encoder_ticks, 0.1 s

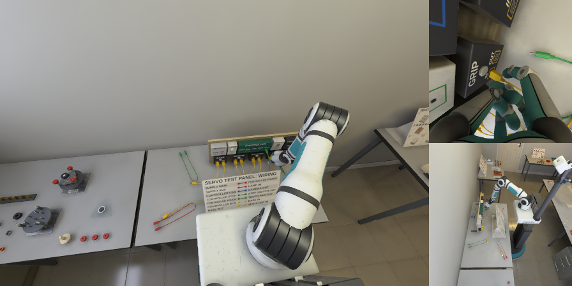R joints 39 69 97 -59 -17 -121, 545 -311 885, 45 -4 -89, -71 59 -38, 26, tips 0 32 86, 20 -6 147, -4 -10 125, -12 17 147, 18 6 102. Torso joints 937. Base. Camera 17 174 1875, 59 -9 -80, -14 -99 0
2492,2834,3154,1373,1852,672,26,0,32,86,20,-6,147,-4,-10,125,-12,17,147,18,6,102,937,0,0,2048

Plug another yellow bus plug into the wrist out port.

2518,2805,3193,1512,1849,588,31,0,29,100,20,-7,146,-13,-18,106,-13,16,146,21,7,91,937,0,0,2048
